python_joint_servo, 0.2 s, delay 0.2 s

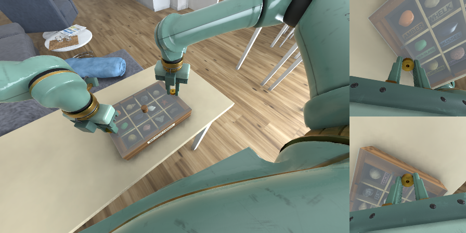R joints 119 36 -111 110 123 -89 131, 488 -150 869, 0 0 -100, -56 -83 0, 23. L joints 128 29 -119 123 -102 76 -146, 420 111 868, 0 0 -100, -52 -86 0, 23. Torso joints 215. Base. Camera 183 -26 1231, 46 -20 -86, -40 -92 0
right.servo_j([2.073, 0.632, -1.941, 1.922, 2.151, -1.549, 2.285])
right.gripper.move(0.023)
left.servo_j([2.230, 0.507, -2.083, 2.142, -1.786, 1.334, -2.554])
left.gripper.move(0.023)
torso.move(0.215)
base.move(0.000, 0.000, 0.000)

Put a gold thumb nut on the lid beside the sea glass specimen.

right.servo_j([2.068, 0.632, -1.945, 1.925, 2.146, -1.551, 2.279])
right.gripper.move(0.036)
left.servo_j([2.227, 0.506, -2.082, 2.141, -1.788, 1.334, -2.536])
left.gripper.move(0.036)
